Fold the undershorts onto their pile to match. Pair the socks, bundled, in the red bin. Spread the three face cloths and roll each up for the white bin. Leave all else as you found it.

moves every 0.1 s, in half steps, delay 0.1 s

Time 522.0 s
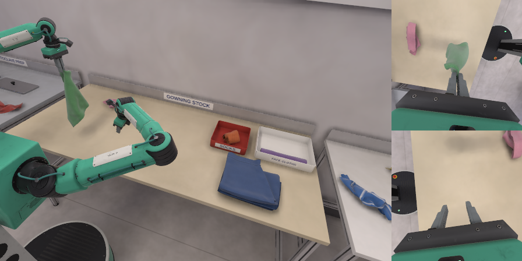C538 R415682479468590528528480594045e483626385 L335621519500600500471500404004e256594479

hold
hold
hold
hold
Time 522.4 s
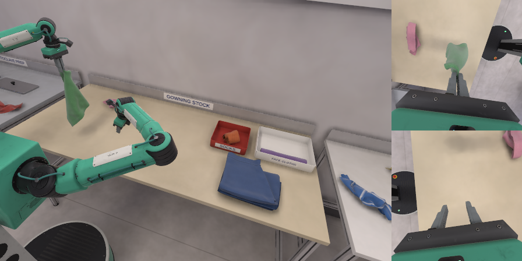C538 R415682479468590528528480594045e483626385 L335621519500600500471500404004e256594479

hold
hold
hold
hold
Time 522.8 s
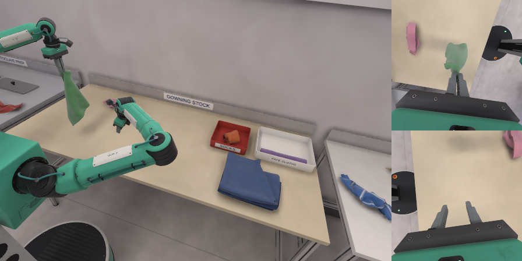C538 R415682479468590528528480594045e483626385 L335621519500600500471500404004e256594479

hold
hold
hold
hold
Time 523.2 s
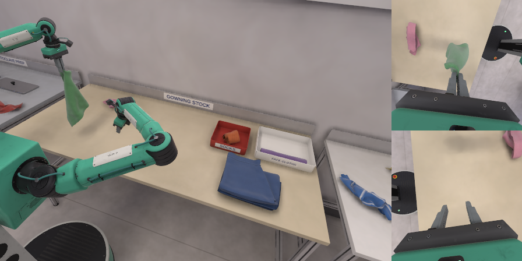C538 R415682479468590528528480594045e483626385 L335621519500600500471500404004e256594479

hold
hold
hold
hold
